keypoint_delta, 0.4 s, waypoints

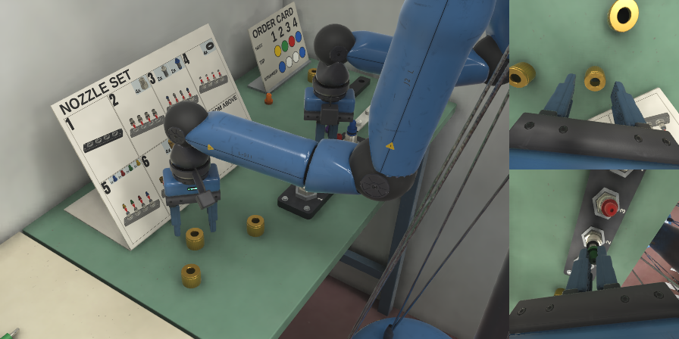R 149 712 989, 0 100 -1, 100 0 -8, 13. L -106 762 804, 0 100 0, -98 0 -18, 54. Base. Camera 812, 0 62 79, 100 -1 0

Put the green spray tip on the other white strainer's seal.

R499513498505500503495501504 L499517499500500501500499501 B500500500
